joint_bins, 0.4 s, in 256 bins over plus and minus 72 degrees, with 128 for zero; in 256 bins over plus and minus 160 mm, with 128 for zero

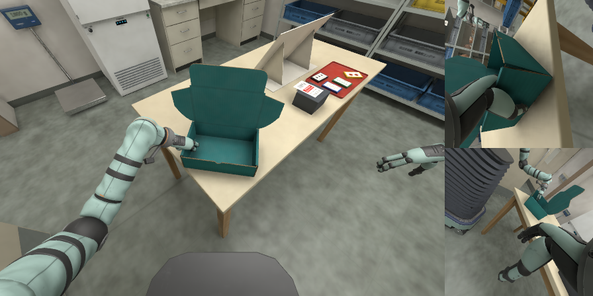R joints 14 79 -2 73 150 -109 -57, 396 -526 883, 1 0 -100, 20 98 1, 72, tips 13 -3 104, 18 82 105, 3 82 105. L joints 33 22 -12 96 80 -92 -44, 535 126 807, 42 0 -91, 0 100 0, 4, tips 11 -32 103, 18 -47 104, 3 -50 104. Torso joints 219. Base. Head 0 45. Camera 151 -2 1333, 59 0 -81, 0 -100 0

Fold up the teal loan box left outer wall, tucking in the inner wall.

128 128 128 128 128 128 128 227 128 128 128 128 128 128 128 128 128 128 128 128 128 128 128 128 0 128 128 128 128 128 128 128 128 128 128 139 23 147 128 128
